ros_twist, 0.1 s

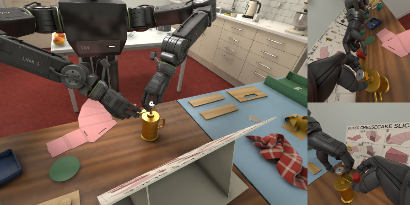R 524 66 957, -23 67 -71, 95 32 0, 24, tips 13 21 105, 20 58 106, 5 57 105, -8 34 56, -18 33 50. L 514 131 957, -1 3 -100, -58 81 3, 35, tips 13 -17 105, 20 -65 105, 5 -63 106, -8 -34 51, -18 -34 46. Base. Camera 957 -46 1316, -74 31 -59, 34 94 7

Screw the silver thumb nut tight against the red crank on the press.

right_twist: {linear: {x: 0.001, y: -0.004, z: -0.001}, angular: {x: 0.00, y: 0.00, z: 0.00}}
right_gripper: {position: 0.024}
right_thumb: {thumb_x: 0.000, thumb_y: 0.000, thumb_z: 0.000}
right_index: {index_x: 0.000, index_y: 0.000, index_z: 0.000}
right_middle: {middle_x: 0.000, middle_y: 0.000, middle_z: 0.000}
right_ring: {ring_x: 0.000, ring_y: 0.000, ring_z: 0.000}
right_little: {little_x: 0.000, little_y: 0.000, little_z: 0.000}
left_twist: {linear: {x: 0.006, y: -0.006, z: 0.000}, angular: {x: 0.04, y: -0.02, z: 1.86}}
left_gripper: {position: 0.034}
left_thumb: {thumb_x: 0.000, thumb_y: 0.000, thumb_z: 0.000}
left_index: {index_x: 0.000, index_y: 0.000, index_z: 0.000}
left_middle: {middle_x: 0.000, middle_y: 0.000, middle_z: 0.000}
left_ring: {ring_x: 0.001, ring_y: -0.001, ring_z: 0.016}
left_little: {little_x: 0.000, little_y: 0.000, little_z: 0.000}
cmd_vel: {linear: {x: 0.000, y: 0.000}, angular: {z: 0.00}}
